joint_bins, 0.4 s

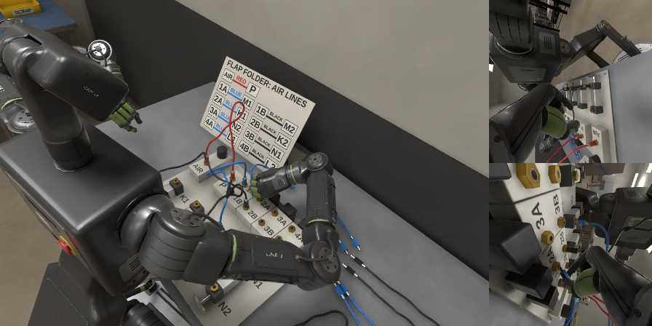R joints 51 42 -53 82 120 -96 -152, 427 -130 74, 14 75 -64, -98 18 0, 0, tips 19 38 123, 16 57 125, 7 45 63, -10 43 56, -22 42 51. L joints 88 87 -82 122 -38 82 52, 292 237 211, 31 -53 -79, 86 50 0, 13, tips 15 -27 124, 15 -67 125, 6 -44 74, -10 -41 66, -21 -39 60. Torso joints 417. Base. Camera -120 -462 826, 58 40 -71, 61 -79 6

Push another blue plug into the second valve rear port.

131 124 128 117 127 123 124 0 128 128 128 128 128 128 128 128 128 128 128 128 128 128 128 128 128 128 128 128 128 128 34 128 128 128 128 128 128 128 128 128 128 128 128 128 128 128 128 128 128 128
